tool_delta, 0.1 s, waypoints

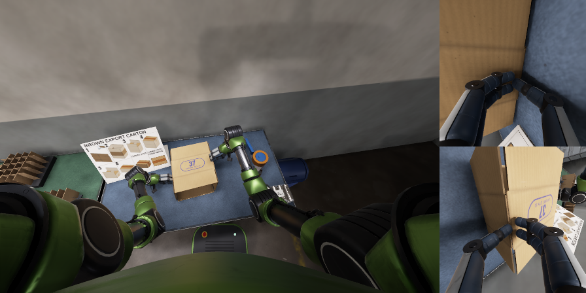R -37 775 414, -68 71 -18, -69 -70 -18, 4, tips 0 -9 144, 12 12 146, -12 12 147. L -314 930 340, 80 55 22, -53 83 -14, 0, tips 0 8 142, 12 -6 144, -12 -5 144. Base. Head 0 57. Camera 960, 0 84 54, 100 0 0

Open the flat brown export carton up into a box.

R500548556505501501504t500497501i500500500m500500500 L500509482502500500500t500494498i500504499m500502499 B500500500 E501500
